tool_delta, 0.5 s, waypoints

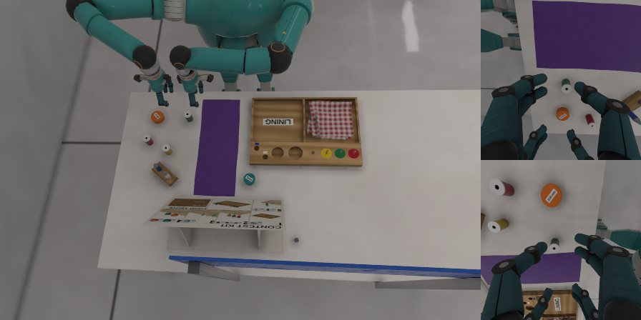R -381 1074 682, 0 100 0, 5 0 100, 42, tips 0 -30 145, 12 29 147, -12 29 147. L -264 1075 673, 0 100 0, -5 0 -100, 42, tips 0 30 145, 12 -29 146, -12 -29 147. Base. Camera 1216, -9 93 36, 100 9 0

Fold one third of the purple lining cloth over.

R465481505500500500509t500496501i500504500m500504500 L532518505500500500508t500504500i500496500m500496500 B500500500
